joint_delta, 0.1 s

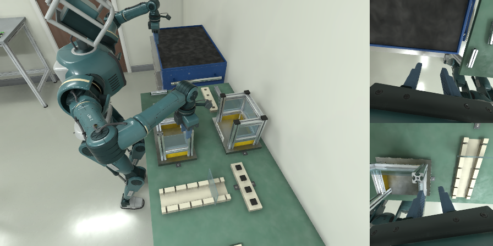R joints 115 62 -105 106 -77 93 20, 433 -306 225, -1 0 -100, 38 -92 0, 32. L joints 85 95 -62 113 99 -111 18, 312 467 261, 1 2 -100, -2 -100 -2, 43. Torso joints 433. Base. Camera 382 -852 857, 6 69 -73, 100 -8 0

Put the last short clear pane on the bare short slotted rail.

R489505506466489504373500 B500500500
